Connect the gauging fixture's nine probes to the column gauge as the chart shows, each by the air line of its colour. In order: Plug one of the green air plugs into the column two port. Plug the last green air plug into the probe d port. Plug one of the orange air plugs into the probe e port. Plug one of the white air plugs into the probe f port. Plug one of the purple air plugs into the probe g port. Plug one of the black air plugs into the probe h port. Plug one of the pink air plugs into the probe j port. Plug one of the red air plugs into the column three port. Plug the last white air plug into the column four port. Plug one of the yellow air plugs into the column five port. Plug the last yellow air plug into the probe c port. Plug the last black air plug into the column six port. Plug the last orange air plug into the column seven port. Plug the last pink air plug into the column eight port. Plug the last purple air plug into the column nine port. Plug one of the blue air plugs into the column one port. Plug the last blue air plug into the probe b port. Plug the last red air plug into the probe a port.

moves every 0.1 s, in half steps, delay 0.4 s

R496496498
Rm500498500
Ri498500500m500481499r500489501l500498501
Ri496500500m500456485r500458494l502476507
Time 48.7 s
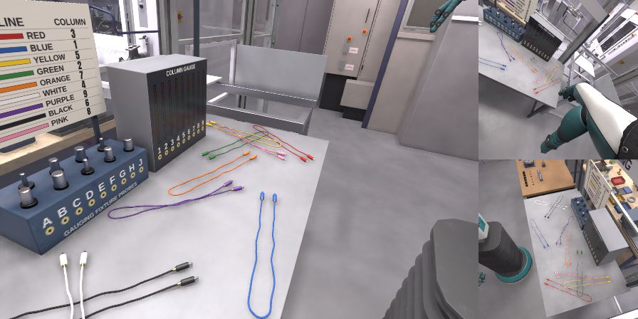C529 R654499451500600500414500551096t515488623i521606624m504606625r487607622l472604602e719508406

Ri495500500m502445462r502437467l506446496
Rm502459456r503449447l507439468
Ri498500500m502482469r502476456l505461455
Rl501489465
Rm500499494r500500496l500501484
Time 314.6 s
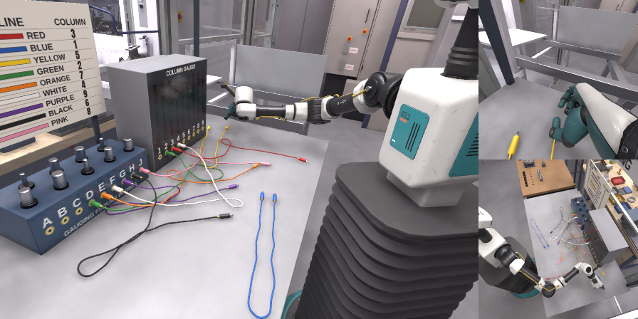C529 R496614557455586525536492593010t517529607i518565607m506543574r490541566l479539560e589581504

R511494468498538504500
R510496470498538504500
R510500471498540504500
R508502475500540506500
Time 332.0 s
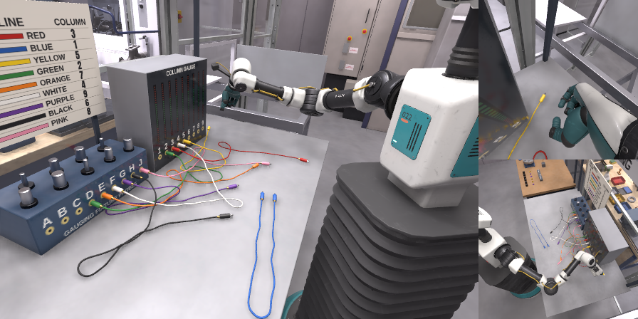C529 R488598533471594483495516599010t517529606i517565608m506543574r490540566l478539560e582573505

R487504512508462490500
R487504512510462491500
R487504512512462492500
R487506512512462492500
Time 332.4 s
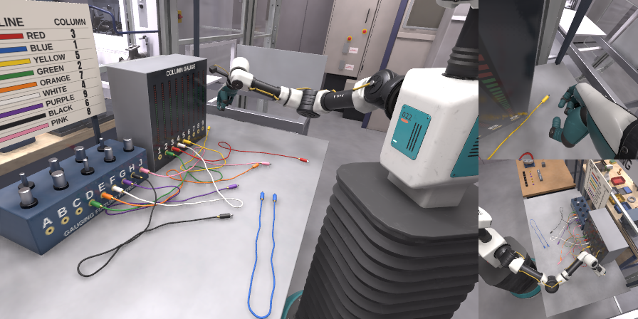C529 R487599535484597481470513595010t517529606i517565608m506543574r490540566l478539560e578574503

R486506514512462492500
R486506514512462492500
R487506512513462495500
R488506513515462495500
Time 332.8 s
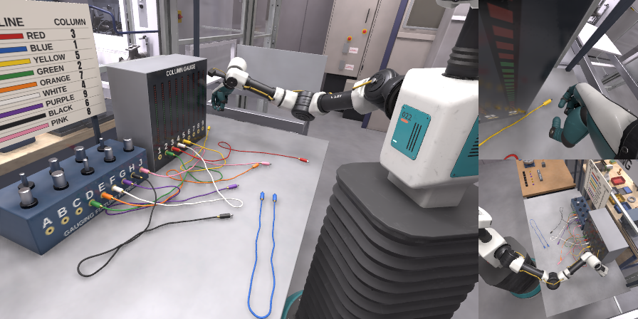C529 R484601538495599484448511585010t517529606i517565608m506543574r490540566l478539560e573575499

R488506513515462495500
R489508511515462495500
R489508511514462497500
R490508509514462497500
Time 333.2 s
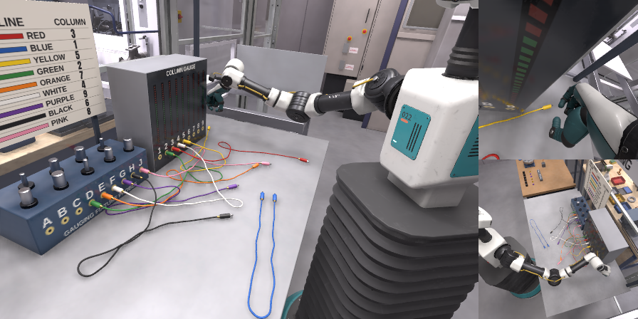C529 R481603541504600492428508569010t517529606i517565608m506543574r490540566l478539560e568575496

R490508509513462499500
R491508507515462500500
R493510506514462502500
R494510504514462502500
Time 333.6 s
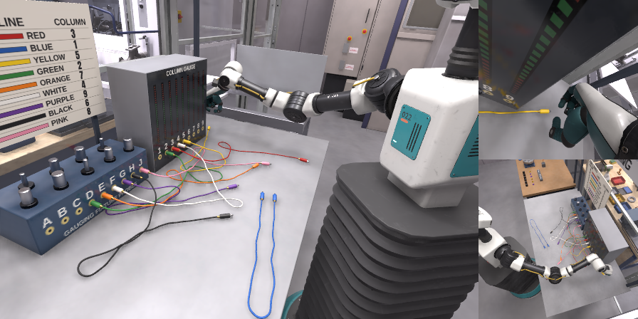C529 R478605544508600504413505549010t517529606i517565608m506543574r490540566l478539560e565575494

R496514505514462502500
R496518505512468503500
R497524503507478503500
R500522500504488502500
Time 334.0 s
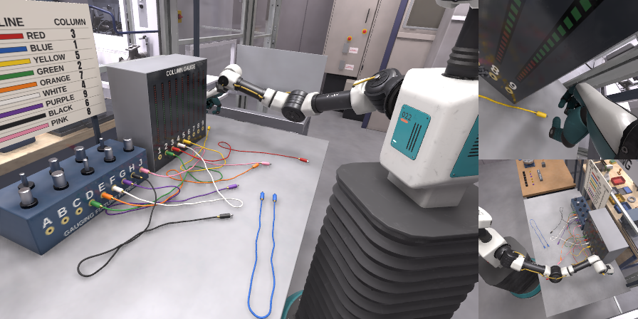C529 R476608547506599515403502525010t517529606i517565608m506543574r490540566l478539560e564574494

R502516496
hold
hold
hold
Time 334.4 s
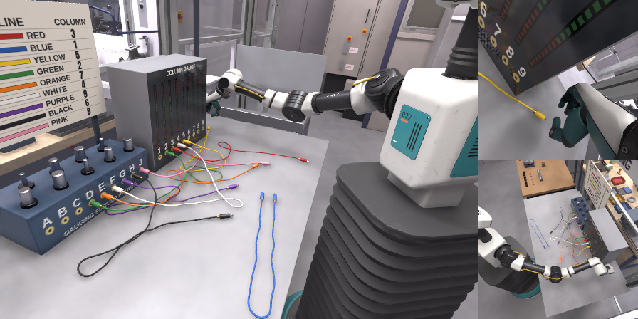C529 R474612549501597524400500504010t517529606i517565608m506543574r490540566l478539560e564574494

hold
hold
hold
R505494498
hold
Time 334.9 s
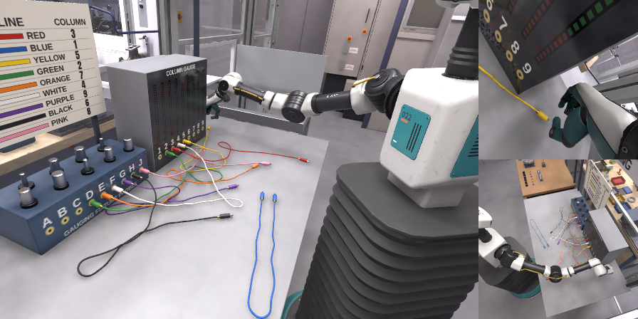C529 R474615548501597524400500502010t517529606i517565608m506543574r490540566l478539560e563575493

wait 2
R505524493
R506550490
R509560489
R508546492
R505534493
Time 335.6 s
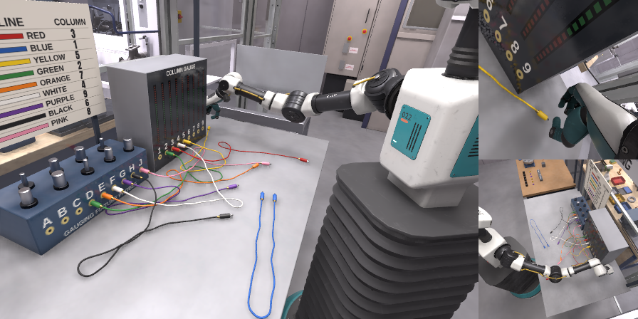C529 R474615549501597524400500502010t517529606i517565608m506543574r490540566l478539560e564575493

R505524493
R503514493
R504508495
hold
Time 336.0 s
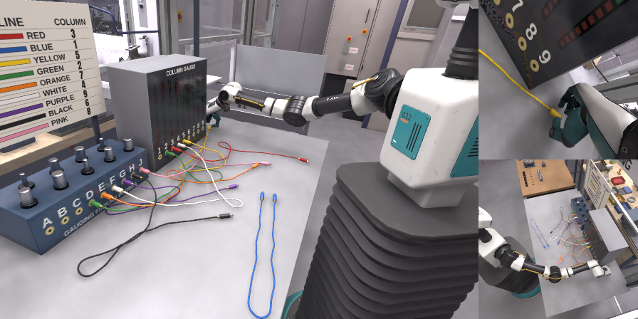C529 R475626547501597524400500502010t517529606i517565608m506543574r490540566l478539560e565578492

hold
Rt500505500i500496501
R504500495
hold
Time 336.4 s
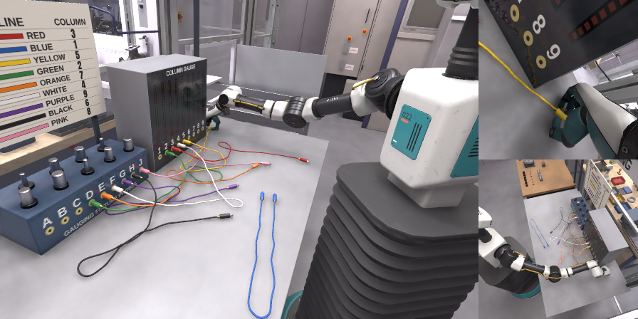C529 R474628547500597524400500502010t517529606i518565607m506543574r490540566l478539560e564579491

R506498496i500496501
Rt500501500i500496501
R505496498t500501500i500496500
R505494498t500500499i500499499
R505488498t501504497i501496497m500500498r500500498l501500498
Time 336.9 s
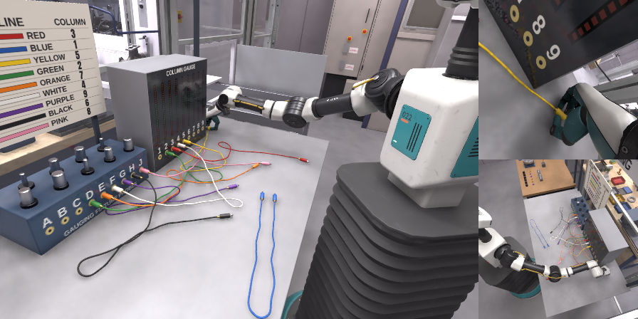C529 R474628547500597524400500502004t517533606i518562607m506543574r490540566l478539560e564579491

R505472498t502509495i502492495m500500497r500500497
R503452497502500501500t501506497i501494497m500500497l501500497
R504438495t500503499i500496499m500500497r500500497l501500497
R505436498m500500497r500500497
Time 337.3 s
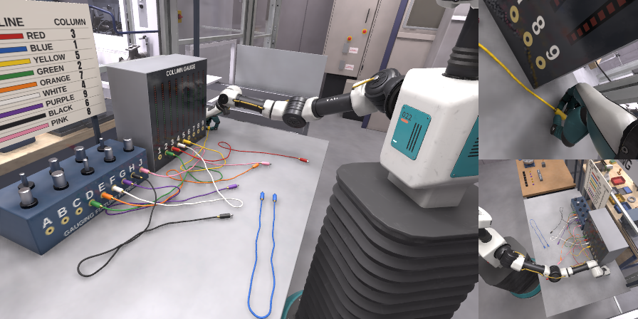C529 R474628547500597524400500502002t517533606i518559608m506543574r490540566l478539560e564579491

R505454498m500500497r500500497l500500498
Rt501505499i501495498m500500497r500500497l500500498
hold
Rm500500497r500501497l500501498
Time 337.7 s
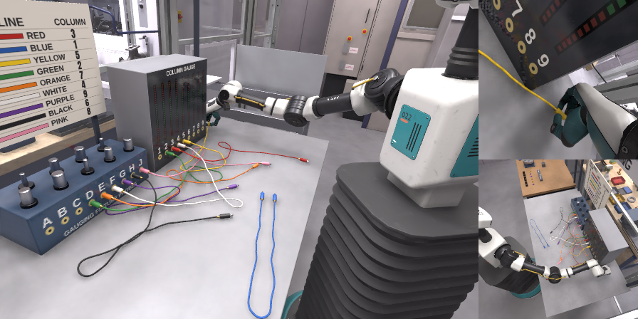C529 R474621547500597525400500502001t518535605i518558607m506543570r490540563l479539557e566578493

hold
R503492497
R503482497m500501498r499501498l500501498e495484496
R503466497e493468495
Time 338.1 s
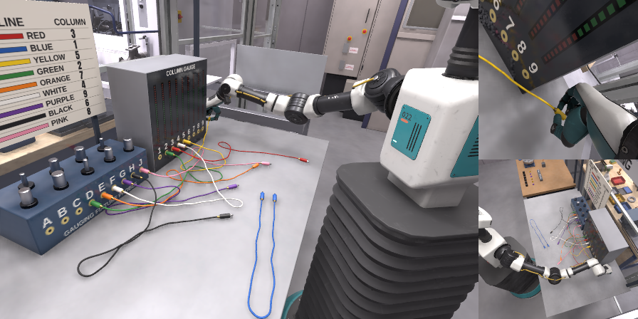C529 R475616547501597525400500502001t518535606i518558608m507543567r491540560l479539554e566577494

R503450497499500502500e492452492
R505440498m500501499r500502499l500501499e492444492
R505438498e490442492
R503444497e490444492
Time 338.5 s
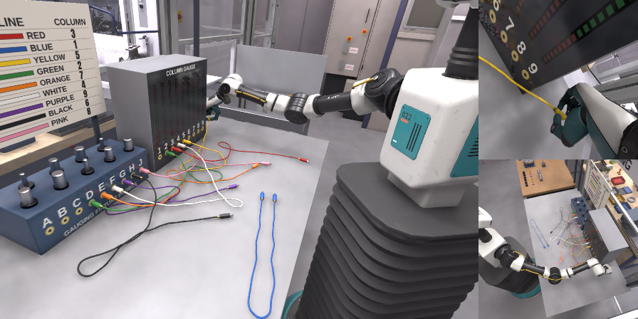C529 R474615547501597525400500502001t518535606i518558608m507543564r490541557l479540552e566576494

R503454497e491448490
R503456497e491448490
R503452497e492446492
R504450495e492446492
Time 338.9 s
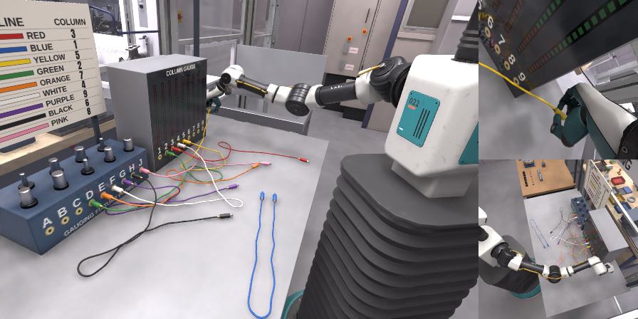C529 R474605547500597524400499502002t518535606i518558608m506545562r490543556l478542551e566566493

R504448495e492446492
R505450498e492446492
R505458498e492448492
R505472498e490456492
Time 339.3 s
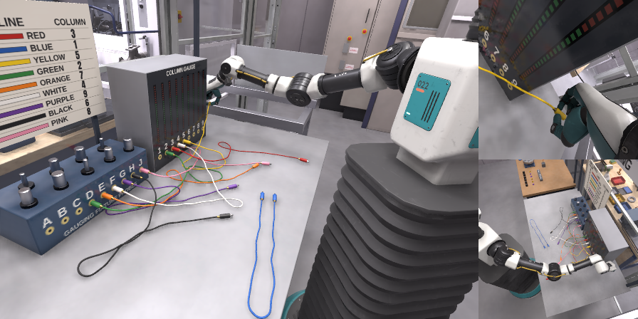C529 R474596547500597524400499502002t518535606i518558608m506545562r490543556l478542550e565556492

hold
hold
R504500495501500498500
R503494497
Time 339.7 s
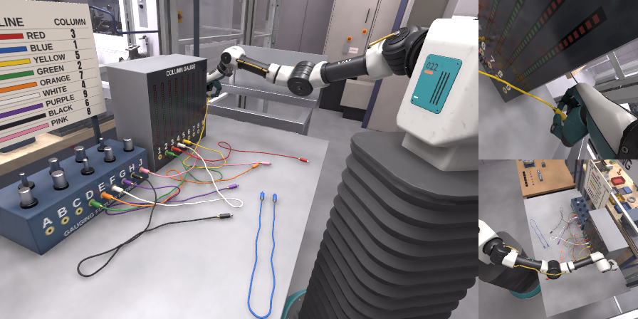C529 R475587547500597524400500502002t518535606i518558608m506545562r490543556l478542550e564547491

hold
hold
R513492495
R525494491499502502500
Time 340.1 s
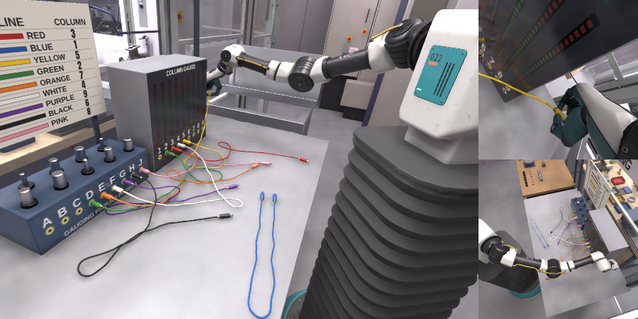C529 R475587547500597524400500502002t518535606i518558608m506545562r490543556l478542550e564544490

R537498485497510501500
R540500477495522502500t500504498i501494497
R536502470491532501500t500506497i501493496
R533504468490538503500t500507497i501492496
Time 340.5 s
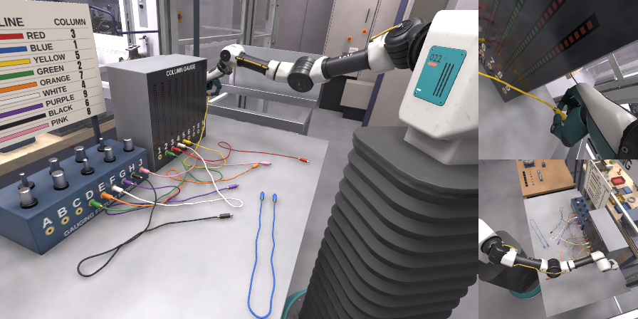C529 R475586547501597524400500502002t518535606i518558608m506545562r490543556l478542550e564544491

R532504465490540503500t501508496i502491495
R530506463490540503500t501509496i502490494
R532508459490542503500t501511495i502489493
R535508458490542504500
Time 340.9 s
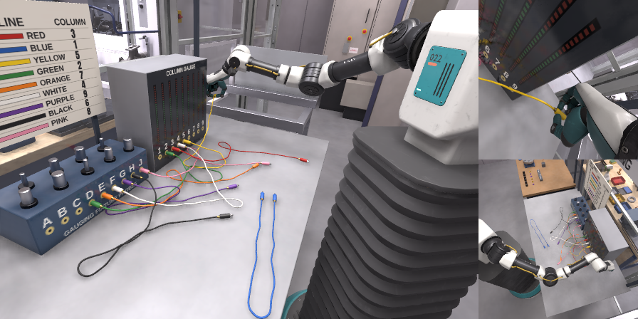C529 R481587543503598521401500514002t518535606i518558608m506545562r490543556l478542550e577549497

R536508454490542504500
R537508452490540504500
R536510450491540507500
R534512449492540508500
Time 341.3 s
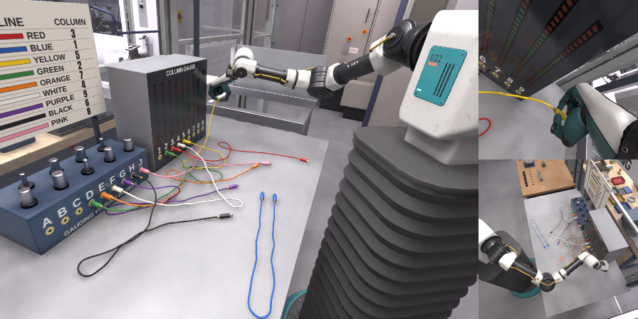C529 R487589536506599514408499540001t518535606i518558608m506545562r490543556l478542550e585552500

R534512449492540508500
R535512447491542505500
R534510449493542506500
R532510448494540508500
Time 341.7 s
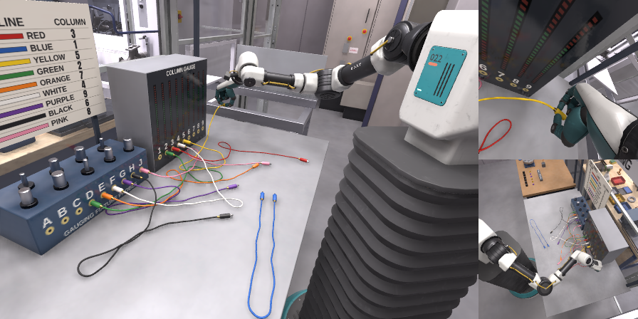C529 R494592527504600506423499564001t517535606i518558608m506545562r490543556l478542550e592553502

R531510450494540508500
R530510454494540508500
R526508457496540509500
R526508459497540507500
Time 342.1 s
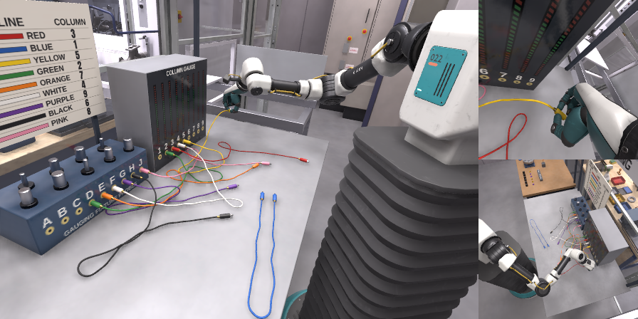C529 R500594517500600501444499583001t517535606i518558608m506545562r490543556l478542550e595558499

R522508462497540507500
R521508465499540508500
R520506467499534508500
R520506467500528506500t501510495
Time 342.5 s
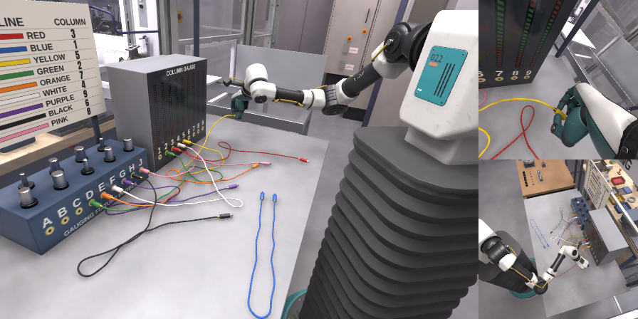C529 R506597508493600498469499595001t517535606i518558608m506545562r490543556l478542550e597567492

R517504475500516504500t501506497i502492495
Rt500503499i501494497
R503498497500502500500
hold
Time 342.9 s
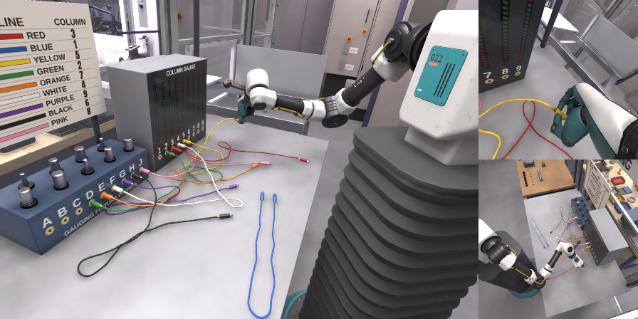C529 R510599501487599500494500600001t517535606i518558608m506545562r490543556l478542550e595575482

hold
hold
hold
R497498497
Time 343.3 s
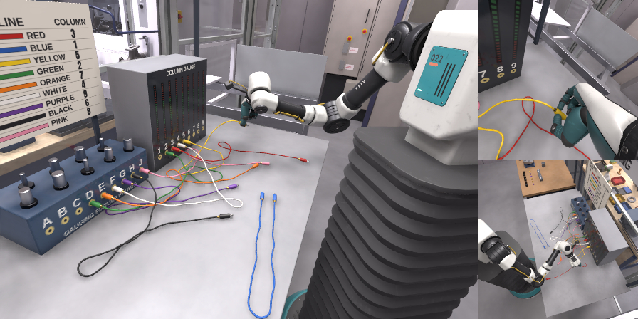C529 R512600498485599501502500600002t517534606i518557608m506545562r490543556l478542550e596577479

hold
R497498497
hold
hold
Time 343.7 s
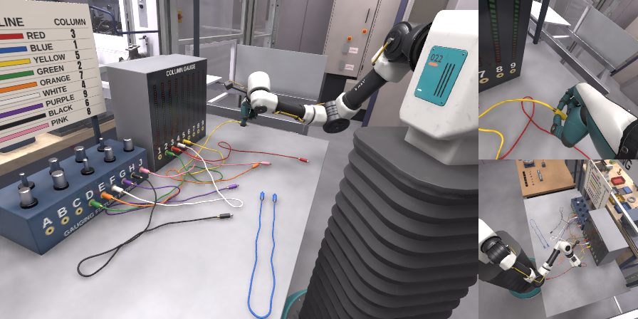C529 R512600498485599501502500600002t517534606i518557608m506545562r490543556l478542550e595577479

hold
B503504505
B510514518
B519528534
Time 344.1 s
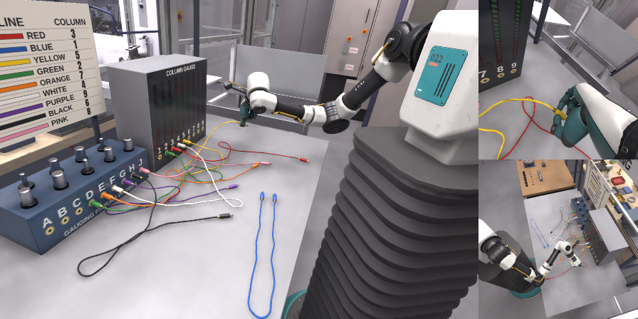C529 R511600498485599501502500600002t517534606i518557608m506545562r490543556l478542550e595578478

B526538547
Rt501506498 B529544553
Rt501505498i501495497 B528541550
B523534541
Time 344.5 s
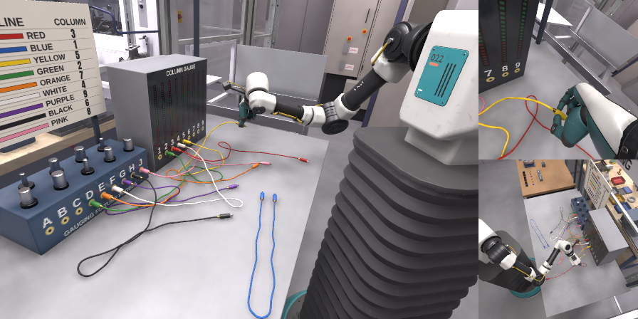C529 R509600495485599500500500600002t517534606i518557608m506545562r490543556l478542550e592578475

B514521526
Rt500505498 B507510513
B509509515
B520518528
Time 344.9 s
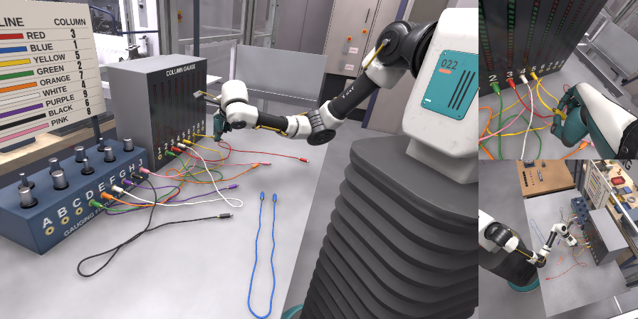C529 R486600455485599499486499599002t517534607i518557608m506545562r490543556l478542550e572578449

B530529542
Rt500506497i501494496 B536535550
Rt500507497i502493496 B537536552
Rt499505498i501495497 B532531544
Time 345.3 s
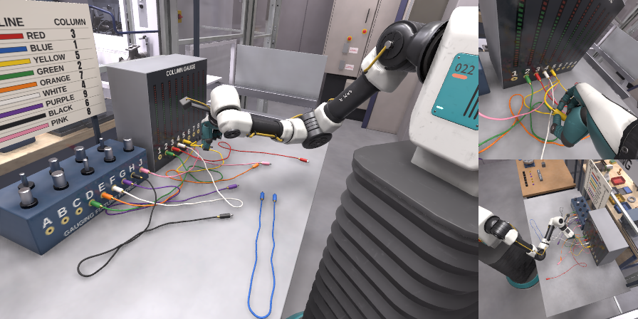C529 R480600441485599497480500598002t518534607i518557607m506545562r490543556l478542550e565577440

B522521531
Rt500506497i501494496 B510509514
Rt500507497i501493496
Rt500508496i501492495
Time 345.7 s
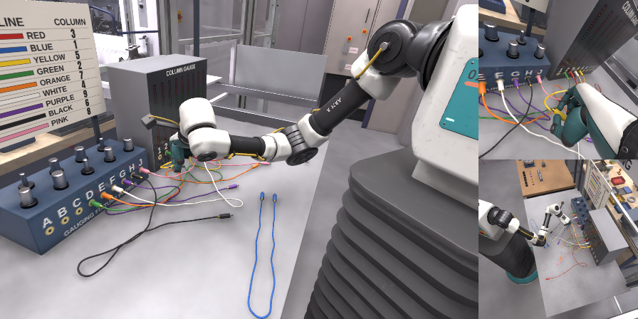C529 R461600401486599496466500594002t518534607i519557607m506545562r490543556l478542550e547578412

Rt500504498i501495497
hold
hold
hold
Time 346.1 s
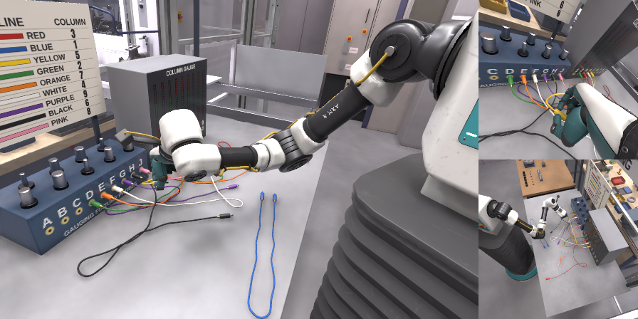C529 R457600387486599495461499592002t518535607i519557607m506545562r490543556l478542550e542577404

hold
hold
hold
hold
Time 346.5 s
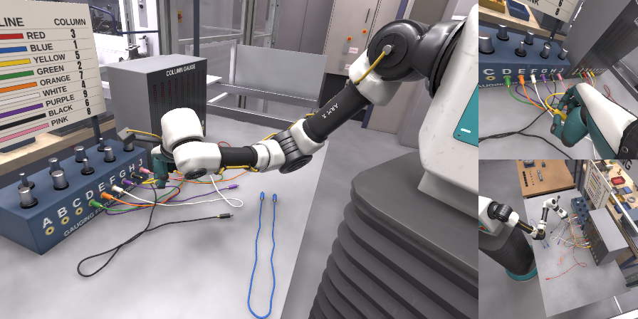C529 R457600387486599494461500592002t518535607i519557607m506545562r490543556l478542550e542578402

hold
hold
hold
hold
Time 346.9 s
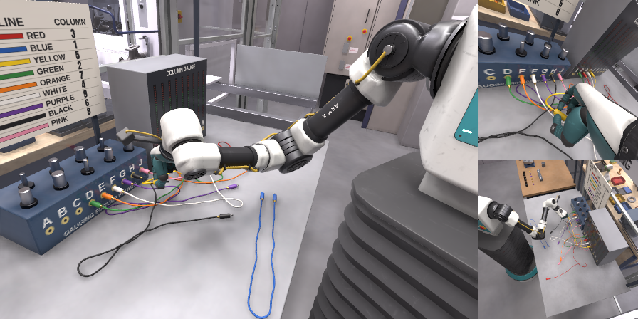C529 R457600387486599494461500592002t518535607i519557607m506545562r490543556l478542550e542577403

hold
R506506485
R510516470500502500500
R515530454501508498500
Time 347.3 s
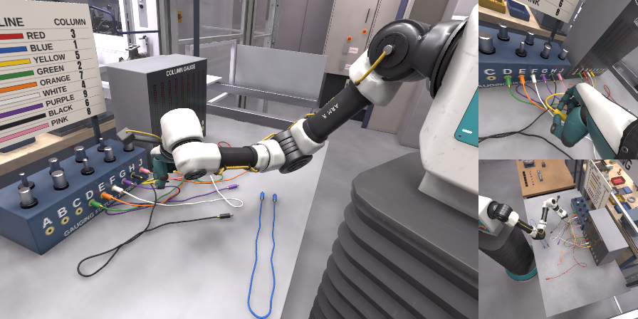C529 R457600387486599494461500592002t518535607i519557607m506545562r490543556l478542550e542578403

R518538447502516496500
R520544441502518496500
R519546443502520496500
R518548445502520496500
R517548449502520496500
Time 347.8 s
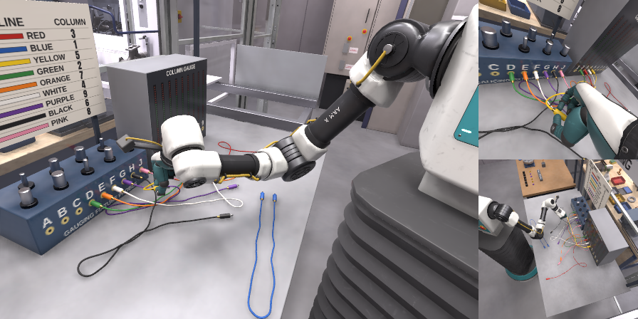C529 R458603383486599495463500593002t518535607i519557607m506545562r490543556l478542550e543581395

R516548455501514498500t500505498
R515544463501508498500
R509526478t500507497i501493496
R505508489t500505498i501495497
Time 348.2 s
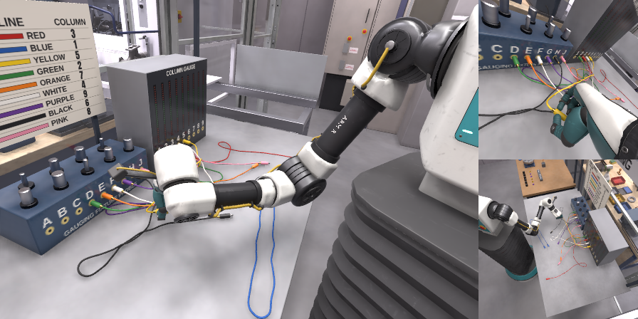C529 R462613372489599497476500597002t518534607i519557607m506545562r490543556l478542550e546586378

hold
hold
R502510501
R502522501
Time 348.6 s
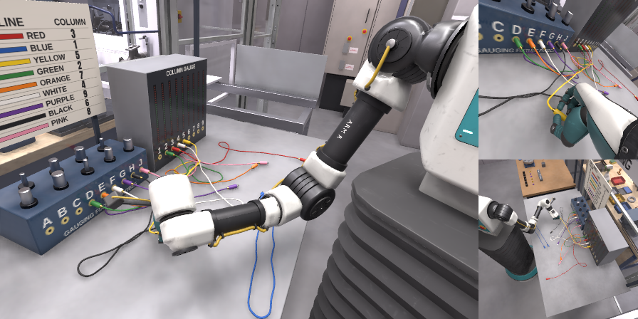C529 R465622365490600499483500599002t518535607i519557607m506545562r490543556l478542550e548587369

R503526499
R503518499
R503510499
R503504499
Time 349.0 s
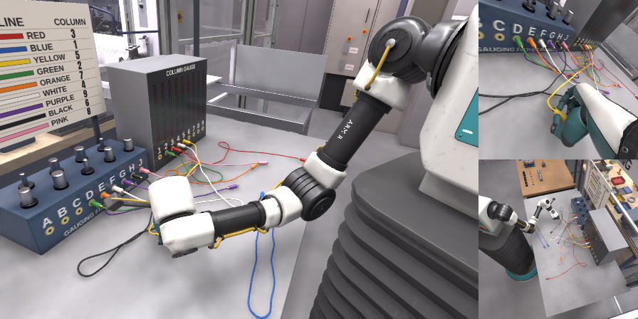C529 R464622364490600499483500599002t518535607i519557607m506545562r490543556l478542550e548587369

hold
hold
hold
Rt500502499i500497499
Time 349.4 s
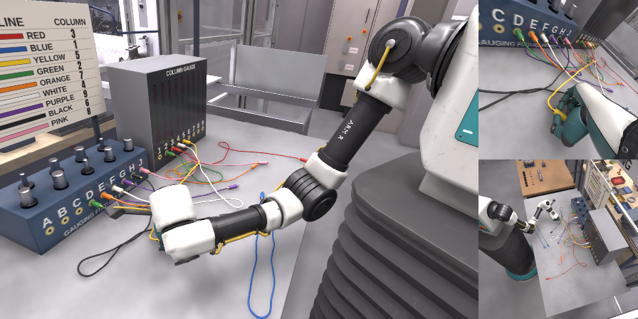C529 R465627365490600499483500599002t518535607i519557607m506545562r490543556l478542550e549587369

Rt501500500i500499500
Rt500498500i500502500
Rt500496500i500504500
Rt499494499i499507499m500499503r500499502l500499501
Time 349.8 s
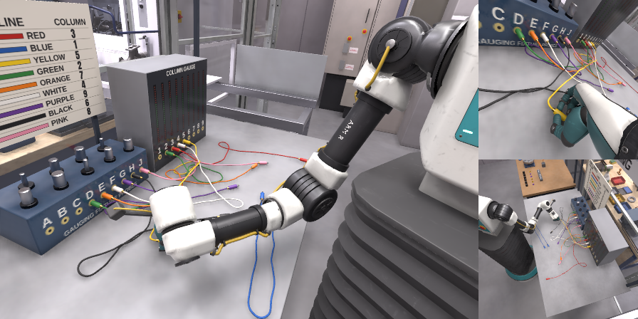C529 R465627365490600499483500599002t518535607i519557607m506545562r490543556l478542550e549587369

Rt499494500i499507500m500499506r500497503l501498505
Rt499497500m500500507r500498506l500498504
Rt500501500i500501500m500500506r500499504l501499506
Ri500499500m500500505
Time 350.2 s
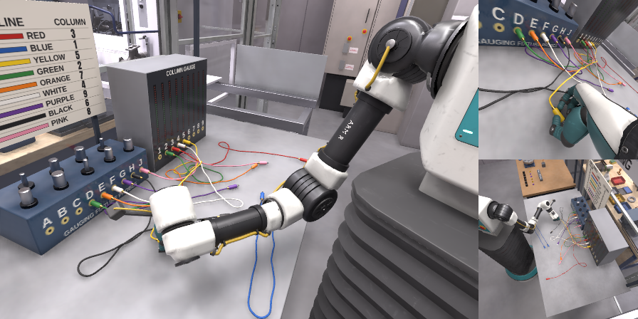C529 R465627364490600499483500598007t518531607i518561608m506545562r490543556l478542550e549587369

Rm500499504r500500502l501499504
Rr500500502l500500502
Rm500500502r500500502
R503490499r500500502l500500501
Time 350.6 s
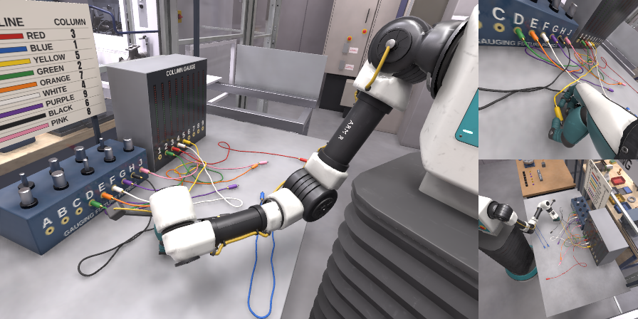C529 R465627364490600499483500598012t518528607i518566608m506544570r490541561l478540556e549587369

R506478500r500500502
R518464503r500500502
R540452508
R544454507
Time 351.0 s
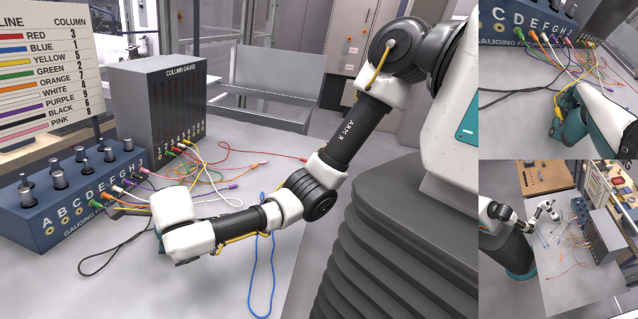C529 R465627364490600499483500598010t518529606i518565608m507543574r490541563l478539559e549587369

R533468505
R515484500
hold
hold
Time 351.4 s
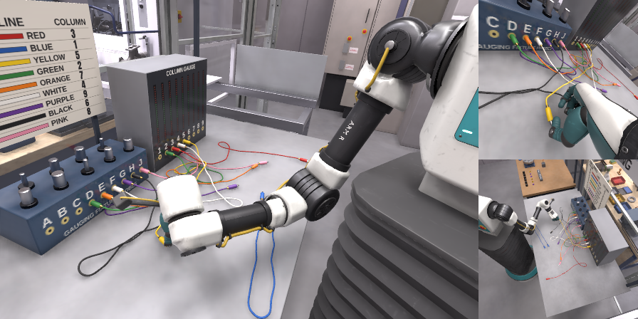C529 R469620365490599499483500598010t518529606i518565608m507544574r490540566l478539560e551588370

hold
hold
R500484500499492502500
R497474501498484504500
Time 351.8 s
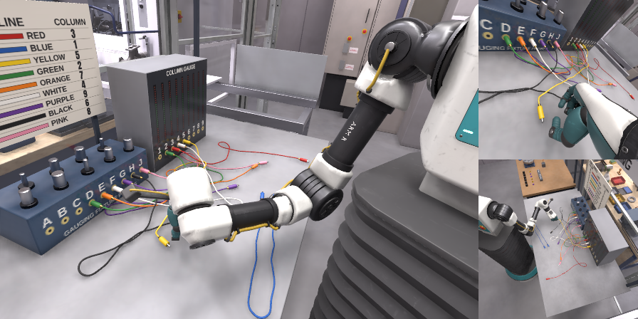C529 R472618366490599499483500598010t518529606i518565608m507544574r490541566l478539560e553589372

R496474505498474506500
R494482504498466506500
R494488504499460508500
R494488504497460507500
R494490504497460507500
